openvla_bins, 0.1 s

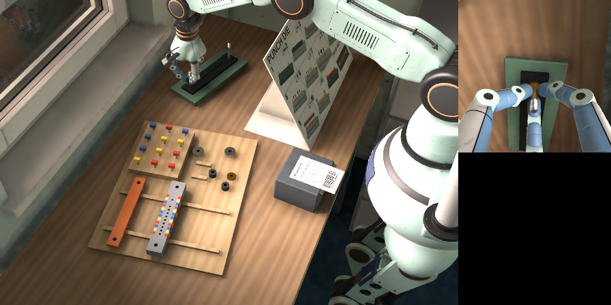R -110 -213 1624, 0 66 75, -41 -68 60, 9, tips 0 -12 145, 12 6 145, -11 6 145. Base. Camera 1149, 1 -66 -75

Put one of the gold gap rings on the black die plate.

128 129 129 128 128 128 0 128 128 128 128 128 128 128 128 128 128 128 128
